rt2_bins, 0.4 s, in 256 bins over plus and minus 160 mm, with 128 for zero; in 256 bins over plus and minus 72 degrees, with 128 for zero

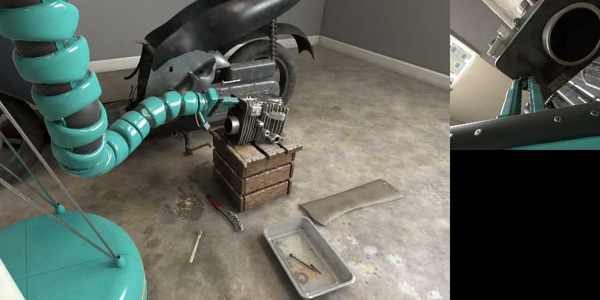R 700 -300 432, 75 -63 -19, 25 54 -80, 13. Camera -267 -632 884, 79 30 -54, 35 -94 0

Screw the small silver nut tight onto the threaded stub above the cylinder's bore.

0 129 128 128 146 114 123 236
